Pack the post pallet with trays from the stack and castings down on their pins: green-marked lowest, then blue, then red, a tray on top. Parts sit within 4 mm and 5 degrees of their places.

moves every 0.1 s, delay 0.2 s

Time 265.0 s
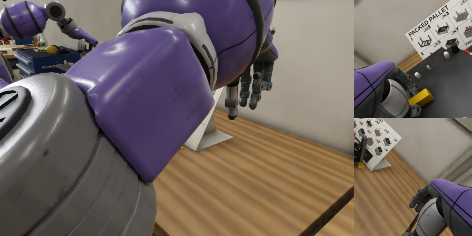C521 R526536359500600500556500583050t515514624i523579625m506580626r490540566e482522281 L414548530499600500421499438011t515467624i524441625m507441626r490458556e331521483

L533499464
L533498464499499500500
L534500464
L534500464e527485508
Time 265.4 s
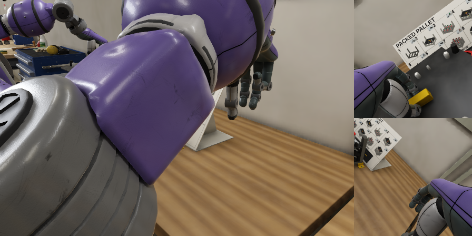C521 R526536359500600500556500583050t515514624i523579625m506580626r490540566e482522281 L428547515500600500421500438011t515467624i524441625m507441626r490458556e337518486

L533500465e530485508
L533499465e532485507
L532500465e533486506
L532501467e535485504
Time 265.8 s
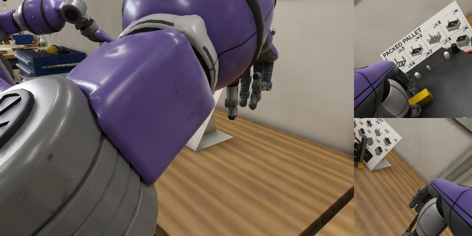C521 R526536359500600500556500583050t515514624i523579625m506580626r490540566e482522281 L442548500500600500422500437011t515467624i524441625m507441626r490458556e348512490

L526504473e531488502
L519508480
L509505489
hold
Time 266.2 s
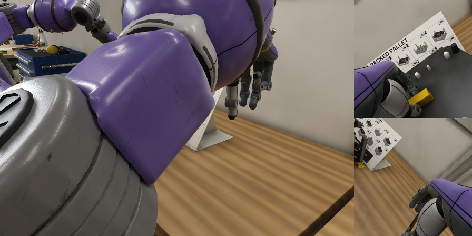C521 R526536359500600500556500583050t515514624i523579625m506580626r490540566e482522281 L455549487500600500422500438011t515467624i524441625m507441626r490458556e362506491

hold
hold
L500503500503499500500
L500506500505499499500
